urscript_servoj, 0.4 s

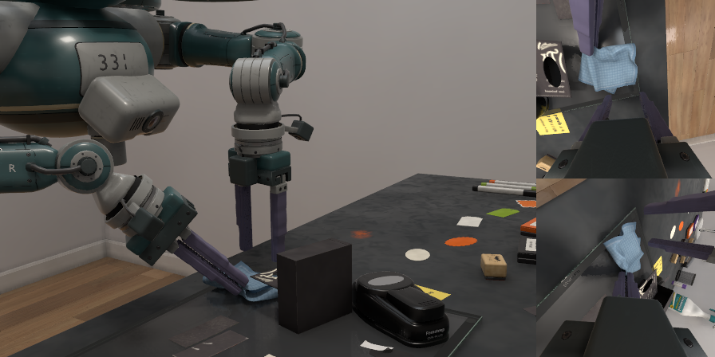R joints 47 49 -73 113 50 -40 -74, 380 -51 34, 43 58 -69, 47 51 72, 2. L joints 83 13 -96 82 86 -86 -28, 348 48 45, -5 6 -100, -99 12 6, 50. Torso joints 466. Camera 826 -584 300, -58 79 -20, 81 59 -3
servoj([0.8265, 0.8570, -1.2745, 1.9672, 0.8784, -0.6906, -1.2895]) # right
rq_move(247) # right
servoj([1.4532, 0.2351, -1.6697, 1.4270, 1.5015, -1.5008, -0.4929]) # left
rq_move(94) # left
set_torso([0.466])

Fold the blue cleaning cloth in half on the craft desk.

rq_move(245) # right
servoj([1.4757, 0.2174, -1.6631, 1.3706, 1.4569, -1.4682, -0.7940]) # left
